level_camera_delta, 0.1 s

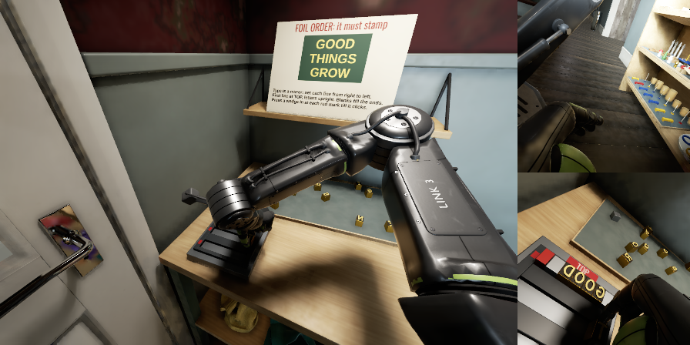R -22 405 354, -1 100 0, 38 0 93, 10, tips 15 29 124, 16 64 126, 7 45 63, -10 43 56, -22 42 51. L -306 896 -331, -18 56 -81, -96 7 26, 96, tips 15 12 123, 21 -106 124, 4 -106 125, -13 -107 122, -28 -104 102. Base. Head -26 31. Camera 1297, 0 51 86, 100 0 0

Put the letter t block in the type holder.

R500497500500500500504t500496500i500504500m500500500r500499500l501499501 L500500500 B500500500
